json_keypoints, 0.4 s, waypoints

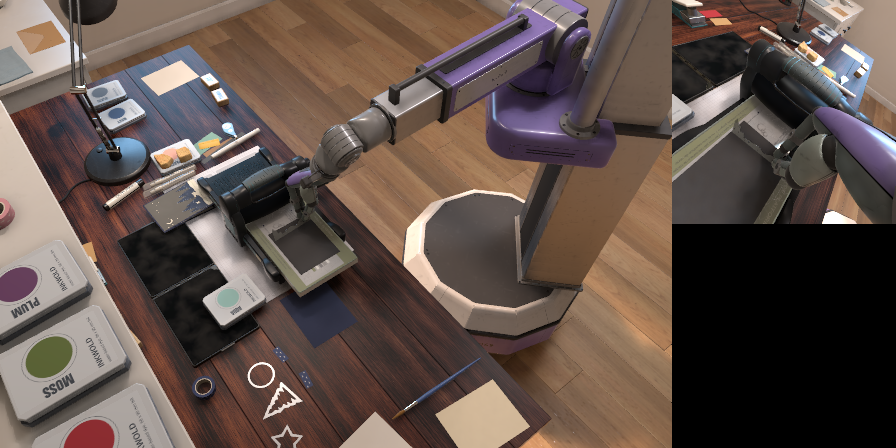R 548 433 90, -6 30 -95, 81 -54 -23, 0, tips 15 41 122, 20 53 120, 3 50 123, -12 48 119, -28 50 106. Camera 339 1228 1084, 10 -61 -78, -99 -16 -1
{"arm": {"points": [555.2, 396.2, 203.6, 539.7, 438.1, 91.8, 555.9, 427.3, 87.3], "thumb": [15.4, 40.9, 121.9], "index": [20.4, 52.8, 120.5], "middle": [3.4, 50.4, 123.1], "ring": [-12.5, 47.8, 119.3], "little": [-27.9, 49.7, 106.0]}}

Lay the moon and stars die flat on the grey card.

{"arm": {"points": [557.6, 394.9, 203.8, 542.0, 436.5, 91.8, 558.2, 425.6, 87.3], "thumb": [14.3, 54.0, 116.9], "index": [20.4, 46.8, 118.5], "middle": [4.3, 44.2, 120.1]}}
